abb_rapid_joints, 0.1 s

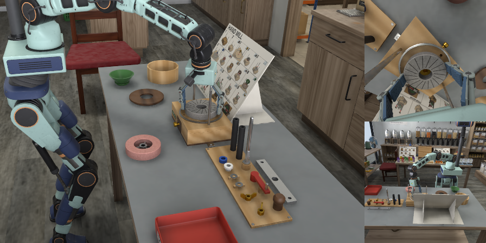R joints 45 71 -2 37 13 75 -109, 547 -446 881, 11 18 -98, -86 51 0, 115. Torso joints 372. Base. Camera 133 -1612 1521, 25 84 -49, 96 -27 2
MoveAbsJ [44.9,70.9,-1.5,37.4,13.3,75.1,-108.7], vmax, fine, tool0;
g_MoveTo 115.0;
Set_torso [372.1];
Set_base [0.0,0.0,0.0];

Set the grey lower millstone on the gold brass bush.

MoveAbsJ [44.9,70.7,-1.5,37.7,13.3,74.9,-108.8], vmax, fine, tool0;
g_MoveTo 130.2;
Set_base [-0.1,-0.2,0.0];
